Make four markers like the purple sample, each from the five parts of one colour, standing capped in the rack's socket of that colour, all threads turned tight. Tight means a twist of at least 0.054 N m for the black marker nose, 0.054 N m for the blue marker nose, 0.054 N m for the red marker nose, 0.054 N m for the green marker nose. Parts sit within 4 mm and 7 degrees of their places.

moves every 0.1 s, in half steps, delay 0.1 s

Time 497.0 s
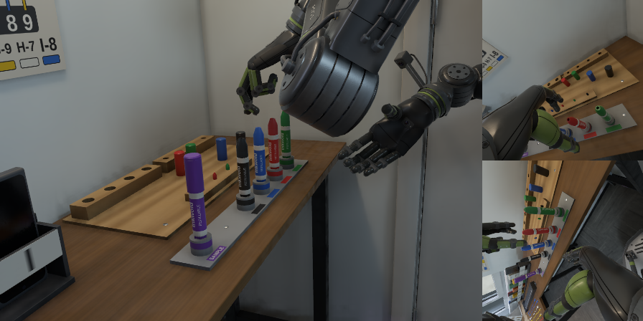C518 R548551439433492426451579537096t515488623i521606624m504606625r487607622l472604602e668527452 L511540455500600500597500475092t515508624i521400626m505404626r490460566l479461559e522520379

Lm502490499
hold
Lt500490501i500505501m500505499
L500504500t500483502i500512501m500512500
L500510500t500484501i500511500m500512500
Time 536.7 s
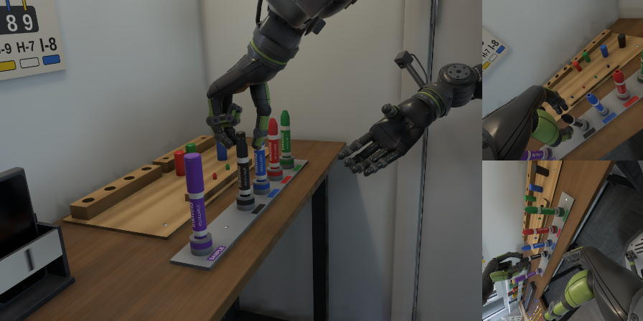C518 R548551439433492426451579537096t515488623i521606624m504606625r487607622l472604602e668527452 L496545423499600500586501449031t515476624i524430625m506430625r490460566l479460559e514487334

L500468504500508500500
L490474511500514500500
L476482519500516500500
L464490529500518500500
L460498535500520500500
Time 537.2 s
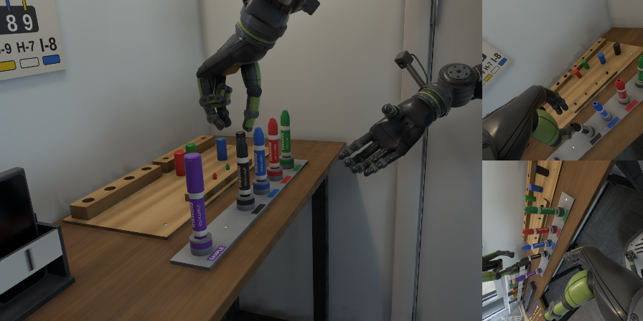C518 R548551439433493426451579537096t515488623i521606624m504606625r487607622l472604602e668527452 L491539426499600500579501439031t515476624i524430625m506430625r490460566l479460559e509481335

L457502536500522500500
L455504537500524500500
L458514534500524500500
L465530526500522500500
L476542519501522502500
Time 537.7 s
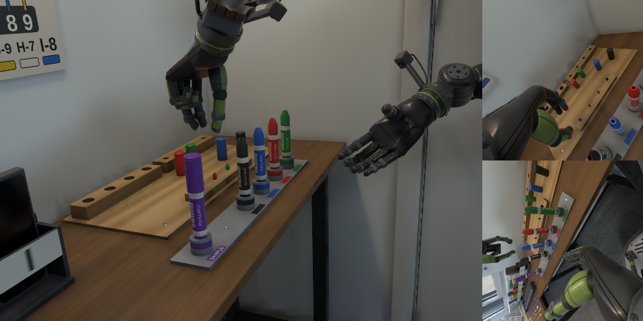C518 R548551439433493427451579537096t515488623i521606624m504606625r487607622l472604602e668527452 L481542435500600500565500424031t515476624i524430625m506430625r490460566l479460559e506485340

L486550513501522502500
L492550508500522500500
L494548507500520500500
L496542506500516500500
L496534506500514500500
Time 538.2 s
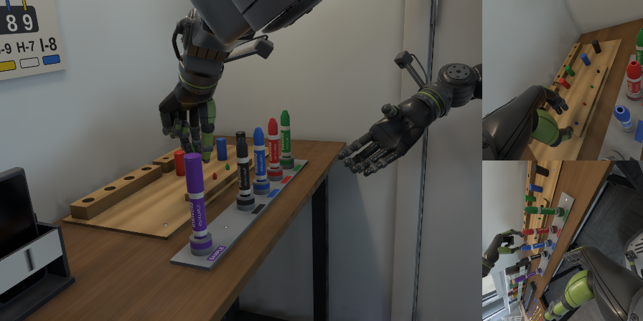C518 R548551439433492427451579537096t515488623i521606624m504606625r487607622l472604602e668527452 L477555437500600499549500413031t515476624i524430625m506430625r490460566l479460559e506490344

L498522505501510502500
L499508503
L500500500500502500500
hold
hold
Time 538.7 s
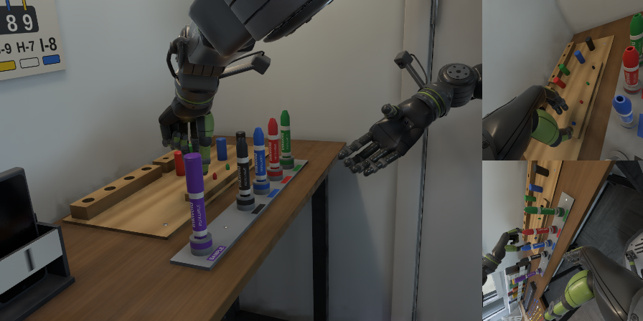C518 R548551439433492426451579537096t515488623i521606624m504606625r487607622l472604602e669527452 L476560438500600500543500410031t515476624i524430625m506430625r490460566l479460559e506491346

hold
Lt500501500i500498501m500501500
Lt500508501i499489502m499508496
Lt500521502i497477502m499519479
Lt500529500i495472499m500525460
Lt500528497i494476496m501516458
Li494486496m501506476
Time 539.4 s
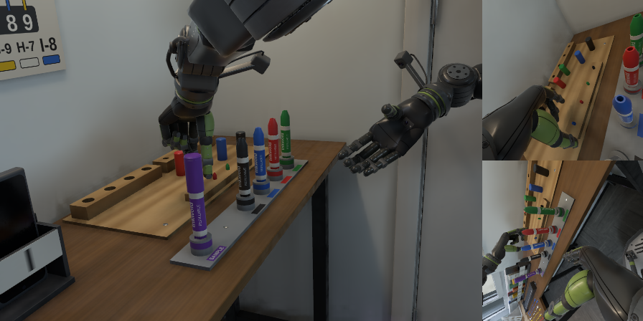C518 R548551439433492426451579537096t515488623i521606624m504606625r487607622l472604602e668527452 L476559438500600500543500410061t515504625i519400626m506456587r490460566l479460559e506491346

Li496494498m501501491
Lm500500495
hold
L503500501t500484502i500511502
L503504501i500511502
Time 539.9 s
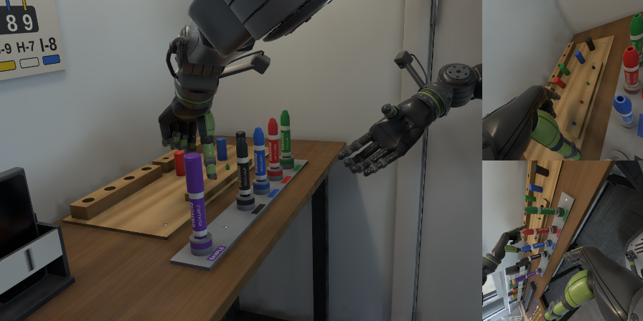C518 R548551439433492426451579537096t515488623i521606624m504606625r487607622l472604602e668527452 L476560438500600500543500410067t515509624i515397625m506457574r490460566l479460559e506491346

L502510499t500486501i500513501
L501512497t500491500i500511500
L501514497t500491499i500510499
L502514499t500489500i500510500
L504514498t500490500i500512500
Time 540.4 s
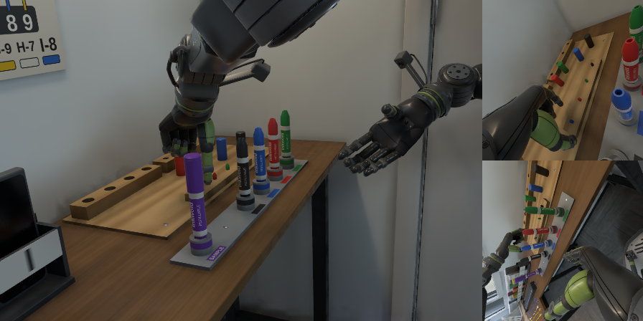C518 R548551439433492426451579537096t515488623i521606624m504606625r487607622l472604602e668527452 L476563438500600500543500410037t515488625i515417625m506457574r490460566l479460559e507493346

L504514498t500490500i500512500
L504514498t500491500i500512500
L502510499t500491500i500511500
L502506499t500491500i500505500
Lt500496500i500504500
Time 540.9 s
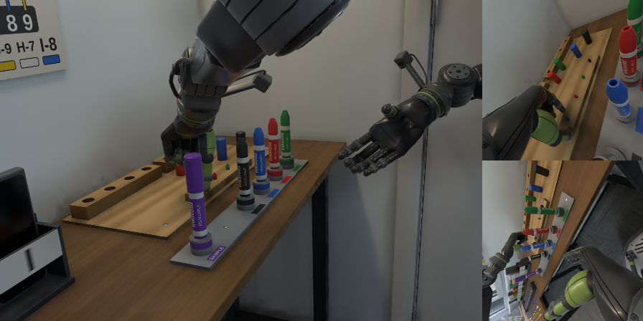C518 R548551439433492426451579537096t515488623i521606624m504606625r487607622l472604602e668527452 L477567437500600500543500410016t515476625i515433626m506457574r490460566l479460559e508494346

Lt500499499i500503499
L501498502t501494498i501509498m500500499r500499499l500500499
Lt500496499i500503499m500499500r500499500l500501500
Lt501492498i501506498m500500498r500500498l500500499
L503500501t501488497i501509497m500500497r500500497l501500497
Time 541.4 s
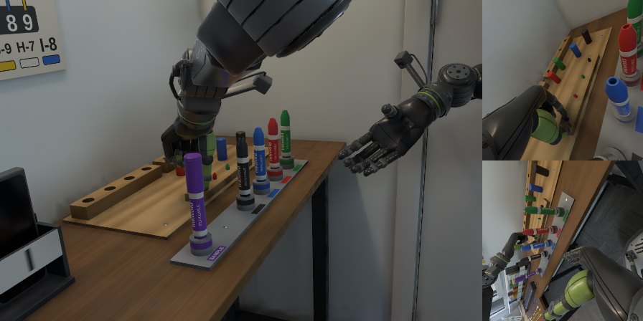C518 R548551439433492426451579537096t515488623i521606624m504606625r487607622l472604602e668527452 L477567437500600500543500410006t515468623i516439624m506456574r490459566l478461559e508494346

Lt501490497
L501502502t500494499i500505499m500500497r500500497
Lt499512503i498488503m500500502r500500502l500500502
L501498502t498515504i497486504r500500502
L502498499i497485503
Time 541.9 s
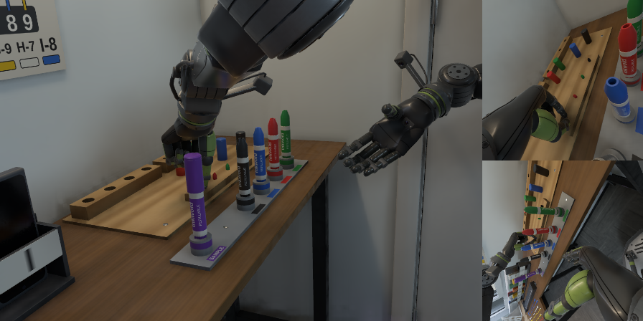C518 R548551439433492426451579537096t515488623i521606624m504606625r487607622l472604602e668527452 L477568437500600500543500410007t515468624i515437625m506457572r490460564l479461558e508495347

Lt499503501i499497501m500500502r500500502l500500502
Li500502500
hold
hold
hold
L501498502
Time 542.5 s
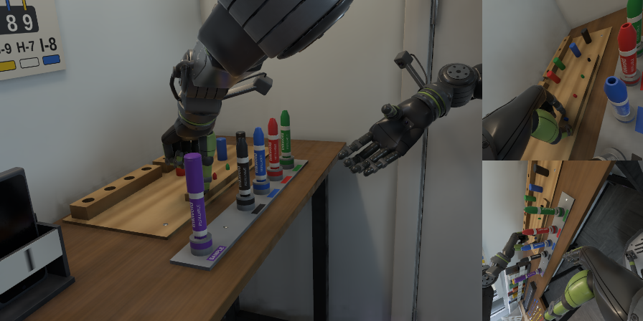C518 R548551439433492426451579537096t515488623i521606624m504606625r487607622l472604602e668527452 L477567437500600500543500410011t514472625i515435626m506457574r490460566l479461560e508495347

L499500503
hold
L501500502
L501500502
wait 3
Li500500499
hold
hold
Lt501499499
Lt501497500i500499501
Lt500494500i500502501
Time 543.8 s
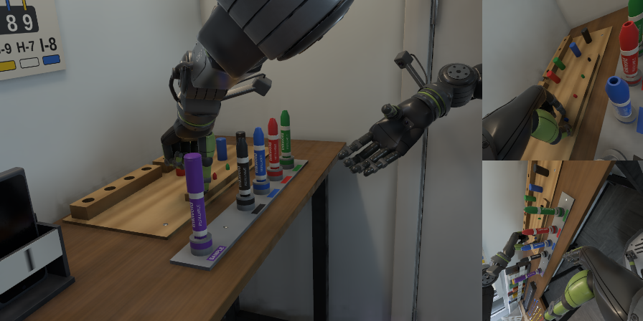C518 R548551439433492426451579537096t515488623i521606624m504606625r487607622l472604602e668527452 L476568437500600500543500410010t515471624i515436625m506456574r490460566l479461560e508495347

Lt500495500i500503501
Lt500494500i500505500
Lt500495500i501507500
Lt500495500i501507500
Lt500495500i501507500
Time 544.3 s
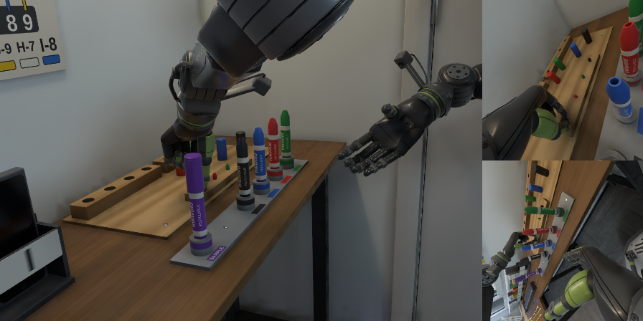C518 R548551439433492426451579537096t515488623i521606624m504606625r487607622l472604602e668527452 L476568438500600500543500410000t515463625i516442626m506457574r490460566l479461560e508495347

Li501508499
Lt500495498i501507497l500500499
Lt501490496i502510496m500500497r500500497l500500497
Ll501500497
Lt502488496i502510497m500500497r500500497
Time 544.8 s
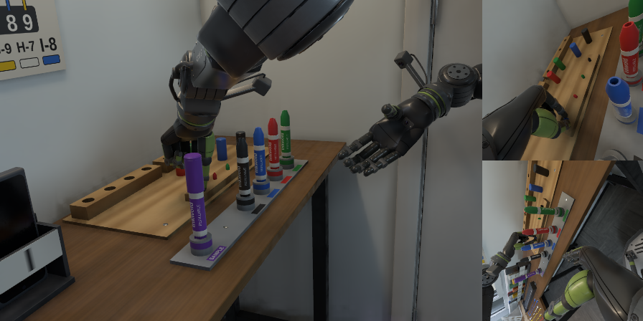C518 R548551439433492426451579537096t515488623i521606624m504606625r487607622l472604602e668527452 L476568438500600500543500410000t515462624i516444626m506456572r490460564l479461557e508495347

L503500501t501490497m500500497r500500497l501499498
Lm500500497l500500498
hold
Lm500500497r500500497l500500498
hold
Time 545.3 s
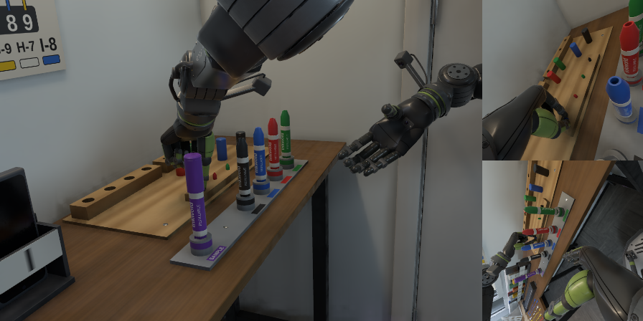C518 R548551439433492426451579537096t515488623i521606624m504606625r487607622l472604602e668527452 L476568438499600500543500410000t515462625i517444626m506456568r490460560l479460555e508495347

Lm500500497r500499497l500499498
hold
Lt502489497m500500497r500499498l500499498
hold
hold
L501498502m500499499r499499499l500499499
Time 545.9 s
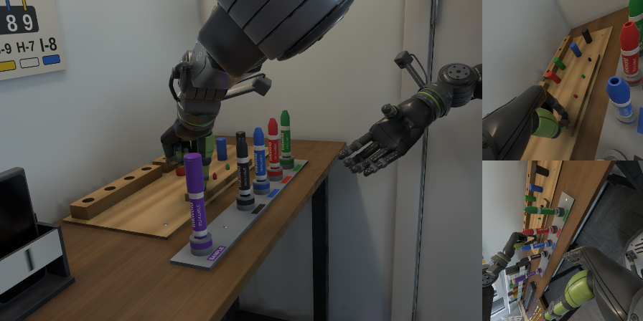C518 R548551439433492426451579537096t515488623i521606624m504606625r487607622l472604602e668527452 L476568438499600500543500410000t515462625i517444626m507456564r490459557l479459552e508495347

L501496502
L503494501t502491497i501509497r499498499
L503490501t501494498i500506498m500500501r500499501l500500501
L503488501m500500503r500500502l501501502
L503484501m500501504r500501503l501501503
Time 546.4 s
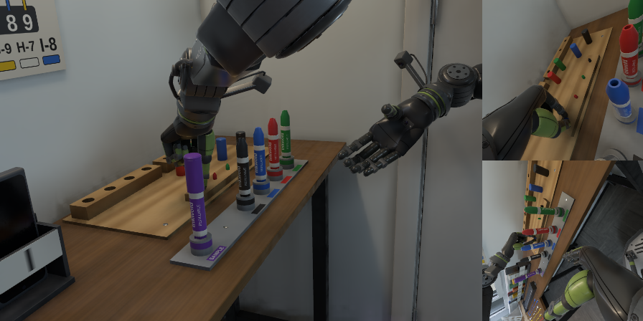C518 R548551439433492426451579537096t515488623i521606624m504606625r487607622l472604602e668527452 L476567437500600500543500410000t515462625i516444626m507455563r490457557l478458551e508495347

L503480501l501501502
L501478502
L499476503
L501472502
L503472501m500500501r500500501l500500501
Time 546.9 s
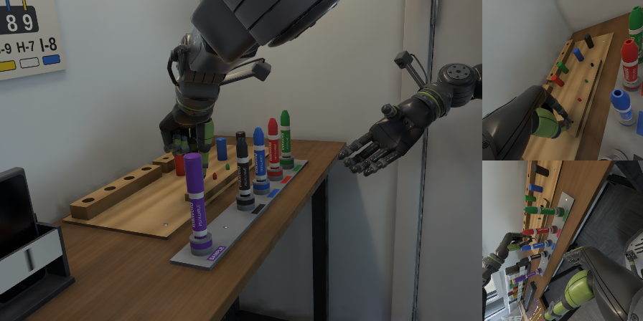C518 R548551439433492426451579537096t515488623i521606624m504606625r487607622l472604602e668527452 L476561438500600500543500410000t515462625i516444626m507456567r490458559l479459554e507492346

L503474501
L501476502
L501484502
hold
hold
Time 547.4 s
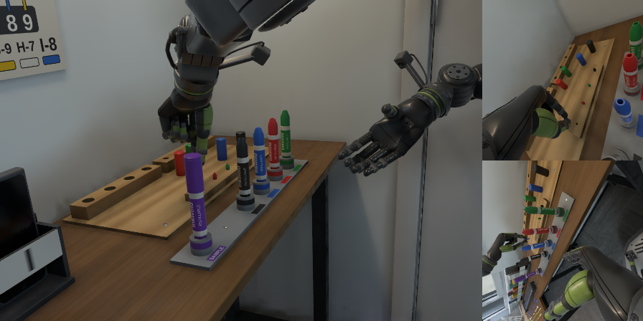C518 R548551439433492426451579537096t515488623i521606624m504606625r487607622l472604602e668527452 L476556438500600500543500410000t515462625i516444626m507456568r490458560l479459555e506489345

hold
L502486499502494499500
L502474499502490499500
L502464499500488500500
L503460501500486500500
L507456501500484500500
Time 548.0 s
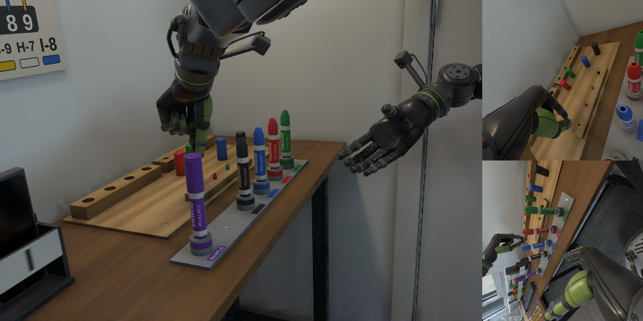C518 R548551439433492426451579537096t515488623i521606624m504606625r487607622l472604602e668527452 L477550438500600501550501413000t515462625i516444626m507456568r490458560l479459555e505487343

L513454501500482500500
L520454502498482501500
L532458504498482501500
L539462505500480500500
L544466501499480498500t501492498i501507498
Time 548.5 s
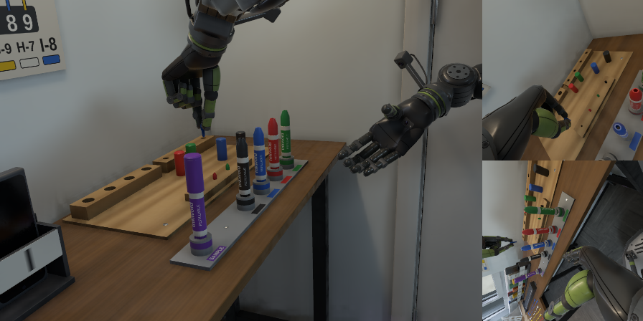C518 R548551439433492426451579537096t515488623i521606624m504606625r487607622l472604602e668527452 L481540438500600500563501422000t515462625i516444626m507456568r490458560l479459555e505486342

L546472502500480500500t501491497m500500499
L548480505500480500500t501490497i501509497r500500499l500500499
L548488505499482498500m500499498r500500498l500500498
L548494505500484500500t501490496i502511496m500499497r500499497
L545502504498484501500t501490497l500499498
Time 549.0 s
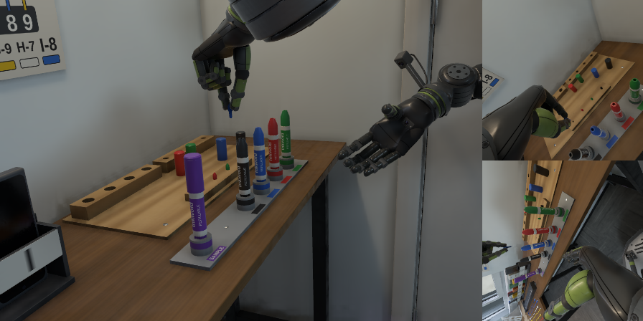C518 R548551439433492426451579537096t515488623i521606624m504606625r487607622l472604602e668527452 L493533438500600501576500435000t515461625i516444626m507456567r490458559l478459554e507492345

L539508505498484501500t501493498i501507498m500500499
L530512504500488500500t501494498i501505498m500501501r500500501l501500501
L525516502500490500500t501493498m500501502r500501502l501501502
L515510500m500501502
Lm500500502r500501502
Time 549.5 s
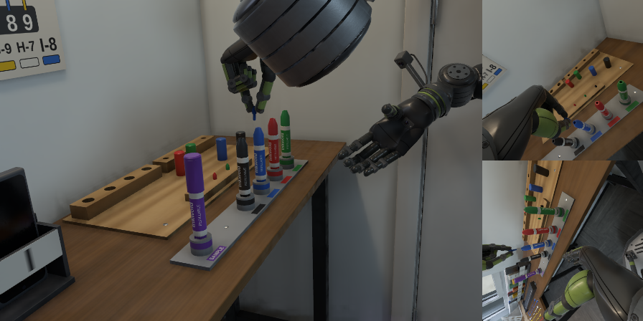C518 R548551439433493426451579537096t515488623i521606624m504606625r487607622l472604602e668527452 L503536439500600501585501447000t515462625i516444626m507456566r490458559l479459553e512502350

hold
hold
hold
L502502504497500499500
L503504503496500500500
L503504503496500500500
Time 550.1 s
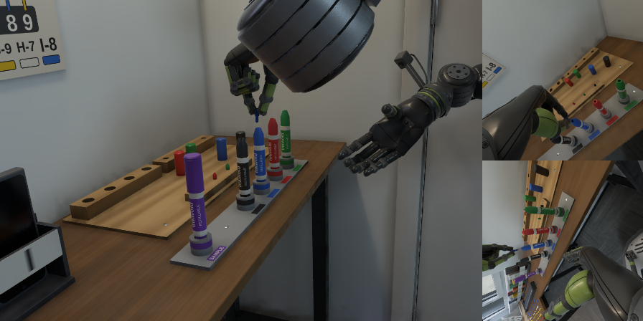C518 R548551439433492426451579537096t515488623i521606624m504606625r487607622l472604602e668527452 L503537439500600500585500447000t516461625i516443626m507456568r490459560l479460554e512503351

L502504504494500501500
L500504504494500501500
L502504504496500500500
hold
hold
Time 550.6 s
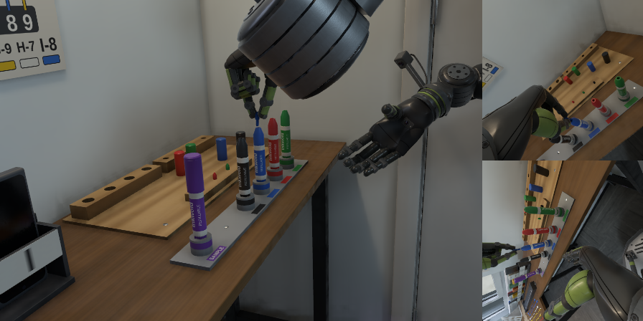C518 R548551439433493426451579537096t515488623i521606624m504606625r487607622l472604602e668527452 L503539439500600495585497447000t516461625i516443626m507456568r490459560l479460554e512505354

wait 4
L503500501
L503502501
L503502501
L501502502
L501502502
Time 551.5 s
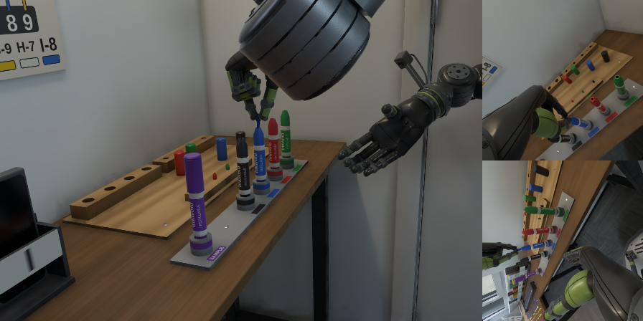C518 R548551439433492426451579537096t515488623i521606624m504606625r487607622l472604602e668527452 L503539439500600495585497447000t516461625i516443626m507456568r490459560l479460554e512505354

L500502500
L503502501
L503502501
L501502502
L501502502
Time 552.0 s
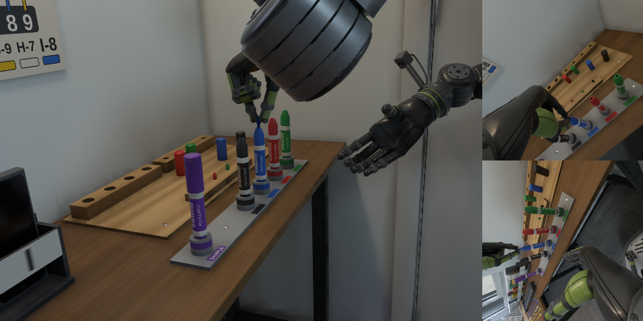C518 R548551439433492426451579537096t515488623i521606624m504606625r487607622l472604602e668527452 L503540439500600495585497447000t516461625i516443626m507456568r490459560l479460554e512505354

hold
L503500501
L503502501
L500502500
L500502500
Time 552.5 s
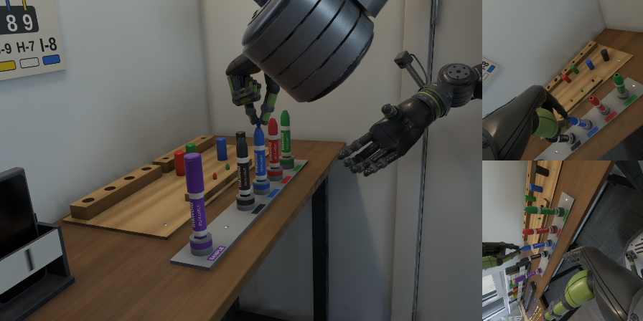C518 R548551439433492426451579537096t515488623i521606624m504606625r487607622l472604602e668527452 L503541439500600495585497447000t516461625i516443626m507456568r490459560l479460554e512505353

hold
L503502501
hold
L502500504
hold
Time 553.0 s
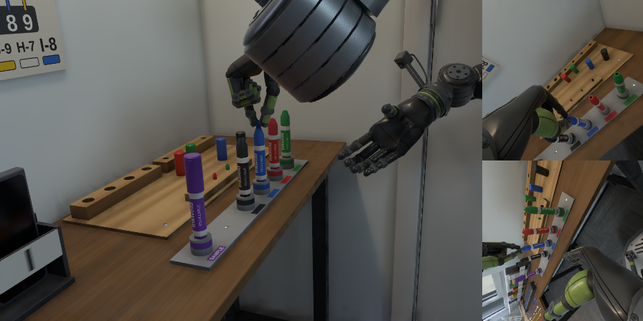C518 R548551439433492426451579537096t515488623i521606624m504606625r487607622l472604602e668527452 L503542439500600495585497447000t515461625i516443626m507456568r490459560l479460554e513505353

hold
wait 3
L502500499
hold
L501500502
hold
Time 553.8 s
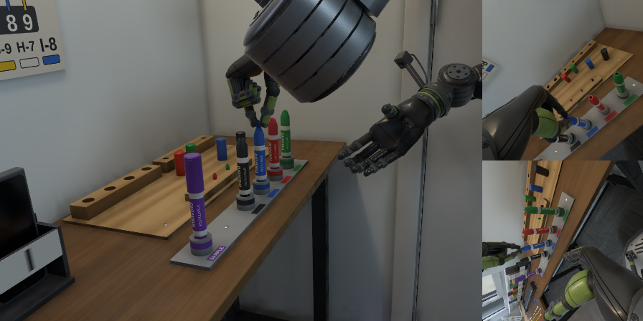C518 R548551439433492426451579537096t515488623i521606624m504606625r487607622l472604602e668527452 L503542439500600495585497447000t515461625i516443626m507456568r490459560l479460554e513505353

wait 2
Li501507499l500500501
L503498501t501492497i501508498
L503496501m500500499r500499499l500500499
L501496502t501490497i501509497m500500498r500499498
Lt501493498i501506498
